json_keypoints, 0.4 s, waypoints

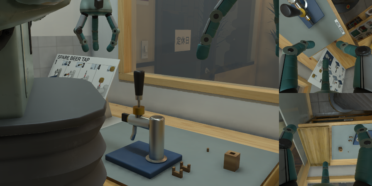R 421 -136 350, 0 0 -100, 0 100 0, 142, tips 0 -82 147, 71 41 147, -71 41 147. L 269 376 332, 0 -1 -100, -90 -44 0, 60, tips 0 38 146, 33 -19 147, -33 -19 146. Base. Camera 137 -469 379, 29 93 -21, 96 -30 1
{"right": {"points": [421.2, -136.3, 470.4, 420.7, -217.4, 350.4, 421.0, -55.3, 350.4], "thumb": [0.0, -81.8, 146.7], "index": [70.7, 40.7, 146.7], "middle": [-70.8, 40.7, 146.7]}, "left": {"points": [269.0, 376.7, 451.8, 233.7, 358.6, 331.8, 305.3, 393.6, 331.8], "thumb": [0.0, 37.8, 146.3], "index": [32.5, -19.2, 146.6], "middle": [-33.1, -18.7, 146.3]}, "base": [0.0, 0.0, 0.000]}

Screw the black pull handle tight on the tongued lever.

{"right": {"points": [421.8, -137.1, 470.2, 421.2, -218.1, 350.2, 421.6, -56.0, 350.2]}, "left": {"points": [266.8, 379.1, 450.8, 230.8, 360.9, 330.8, 302.5, 397.1, 330.7], "thumb": [0.0, 37.5, 146.1], "index": [32.0, -20.0, 146.2], "middle": [-33.7, -19.5, 146.4]}, "base": [0.0, -0.2, 0.000]}
